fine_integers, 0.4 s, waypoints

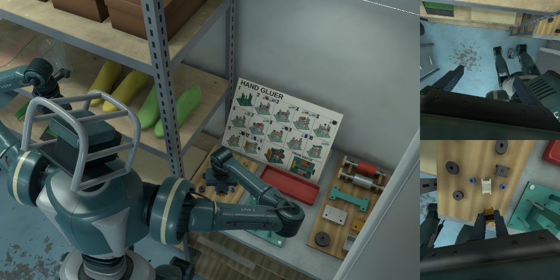R 331 -266 85, 0 0 -100, 30 -95 0, 19. L 229 222 432, 0 0 -100, -34 -94 0, 110. Base. Camera -451 -490 1421, 59 20 -79, 29 -96 -2
33094,-26597,8451,31050,4742,53,1938,22922,22153,43185,-30942,5421,50,11000,0,0,0

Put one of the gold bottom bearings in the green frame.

32492,-35067,16388,31411,-925,-27,1445,22909,22141,43194,-30940,5421,45,11000,11,7,0
